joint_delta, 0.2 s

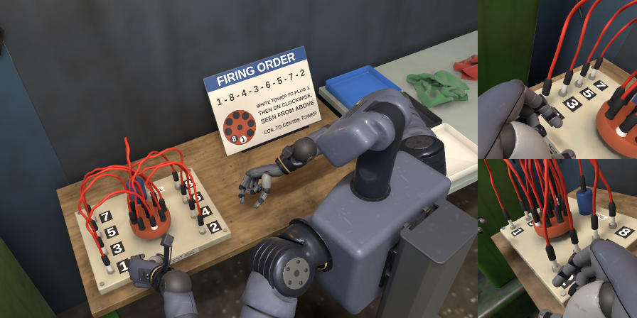R joints 70 45 -94 122 49 -24 85, 413 39 164, -31 70 -64, 91 40 0, 17, tips 15 24 124, 15 69 125, 7 44 74, -10 40 66, -22 40 59. L joints -35 51 20 134 19 -48 103, 451 365 152, 60 -48 -64, -62 -78 0, 17, tips 15 -25 124, 16 -69 126, 6 -44 74, -10 -40 66, -22 -39 59. Torso joints 681. Base. Camera -308 571 1218, 59 -41 -70, -62 -78 -6

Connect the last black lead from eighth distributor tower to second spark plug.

R487512512521479484515499t500500500i500500500m500500500r500500500l500500499 L444519546488547557472499t500500500i500500500m500500500r500500500l500500500 B500500500
